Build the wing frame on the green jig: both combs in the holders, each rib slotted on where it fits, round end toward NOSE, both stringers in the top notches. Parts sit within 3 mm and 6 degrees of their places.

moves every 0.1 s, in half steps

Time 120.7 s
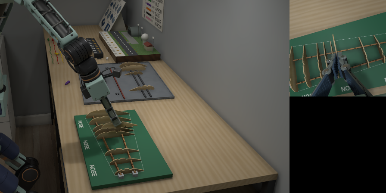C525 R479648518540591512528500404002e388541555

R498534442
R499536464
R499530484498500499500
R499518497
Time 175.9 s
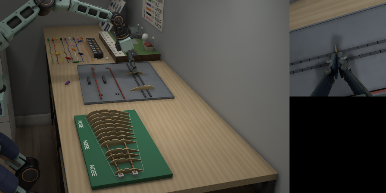C525 R492662687533594509524501403002e390574648

R500488500
R500474500
R500456500
R500444500
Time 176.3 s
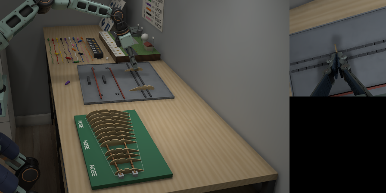C525 R492655687533594509524501403002e389572647

R500442500
R500448500
R500464500
R502476501
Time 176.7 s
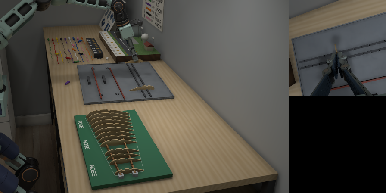C525 R492645687533594509524501403002e389568645

R502488501
hold
hold
hold
B500499500
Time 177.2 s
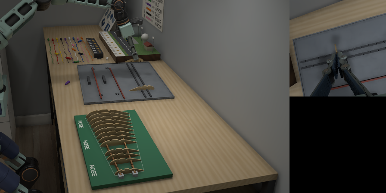C525 R492644687533594509524501403002e389568645

B500495500
B500489500
B500484500
B499479500
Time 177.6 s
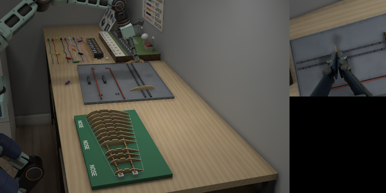C525 R493644682533594509524501403002e390568641

B499475500
R499500497 B499471500
B499468500
R500500500 B499466500
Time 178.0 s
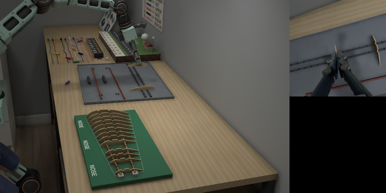C525 R496644669533594509524501403002e393568629

B499464500
B499464501
B499465501
B499465500
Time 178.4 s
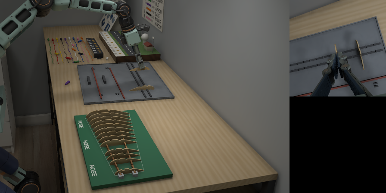C525 R500644654533594509524501403002e397568614

B500466500
B500469500
B499473500
B499477500
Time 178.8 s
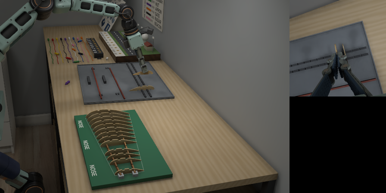C525 R504644642533594509524501403002e401568601

B499482500
B500487500
B500492500
hold
